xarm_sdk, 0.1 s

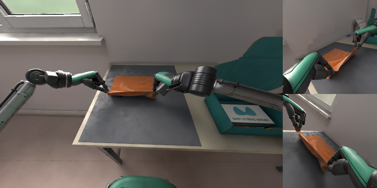R 508 -36 68, 16 23 -96, 87 42 25, 0, tips 13 38 126, 17 50 125, 6 45 63, -10 43 56, -22 41 51. L 506 197 69, -4 -57 -82, -86 44 -26, 0, tips 13 -43 125, 17 -52 126, 7 -45 63, -10 -43 56, -22 -41 51. Base. Head 3 34. Camera 190 5 396, 67 5 -74, 6 -100 -1
right.set_servo_cartesian([508.1, -35.6, 68.1, 165.3, -7.8, 117.7])
right.set_gripper_position(0)
right.move_thumb(13.1, 38.2, 125.5)
right.move_index(17.0, 50.2, 125.3)
right.move_middle(6.3, 44.7, 62.8)
right.move_ring(-10.0, 42.8, 55.7)
right.move_little(-21.7, 41.5, 50.6)
left.set_servo_cartesian([505.6, 197.0, 68.7, -162.4, -30.2, -126.0])
left.set_gripper_position(0)
left.move_thumb(13.3, -43.2, 125.1)
left.move_index(16.5, -51.7, 125.7)
left.move_middle(6.5, -44.8, 63.0)
left.move_ring(-10.1, -42.6, 56.1)
left.move_little(-21.6, -41.4, 51.1)
base.move(0.0, 0.0, 0.0)
head.move(3.3, 34.0)

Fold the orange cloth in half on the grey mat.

right.set_servo_cartesian([492.0, -35.7, 52.6, 166.5, -7.8, 117.6])
right.move_thumb(17.7, 69.3, 111.9)
right.move_index(21.6, 23.5, 111.5)
right.move_middle(6.3, 44.4, 62.9)
right.move_ring(-10.1, 42.7, 55.7)
right.move_little(-21.3, 41.5, 50.7)
left.set_servo_cartesian([488.0, 197.5, 53.0, -163.0, -28.0, -126.2])
left.move_thumb(18.6, -71.4, 112.9)
left.move_index(22.5, -23.1, 111.3)
left.move_middle(6.5, -44.9, 63.0)
left.move_ring(-10.3, -42.8, 55.9)
left.move_little(-20.9, -40.6, 51.7)
head.move(3.4, 34.0)
